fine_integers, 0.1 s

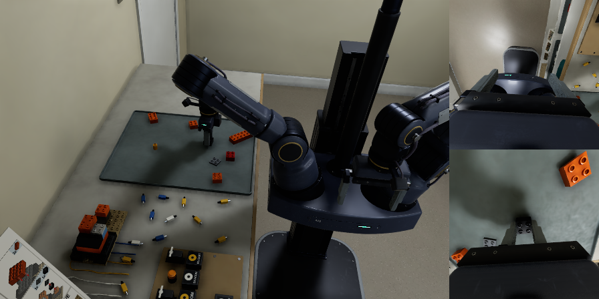R -162 -471 27, 0 0 -100, -99 12 0, 31. L 308 -21 264, 0 0 -100, 0 -100 0, 110. Base. Camera 945 -304 906, -77 -7 -64, -12 99 4
-16193,-47085,2661,-20798,23522,-10,3057,30766,-2124,26406,-31395,-1,17,11000,0,0,0

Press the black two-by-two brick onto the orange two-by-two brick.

-16067,-47180,4555,-20792,23532,-12,0,30754,-2093,26421,-31410,-3,5,11000,0,-2,-2
